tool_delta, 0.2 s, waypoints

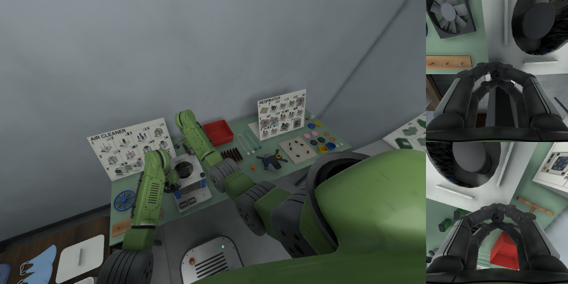R -122 711 489, 0 100 0, -72 0 69, 0, tips 19 -4 146, 18 5 147, -18 5 146, -18 -4 146. L -200 711 276, 0 100 0, 94 0 34, 0, tips 19 3 146, 18 -6 146, -18 -3 145, -18 6 146. Base. Head -21 52. Camera 886, 0 79 62, 100 0 0

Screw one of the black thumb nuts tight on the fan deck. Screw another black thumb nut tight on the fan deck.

R500500500500500550500t499525484i500464474m500464474r500534475 L500500500500500550500t500475484i500537474m500534476r500464475 E500500
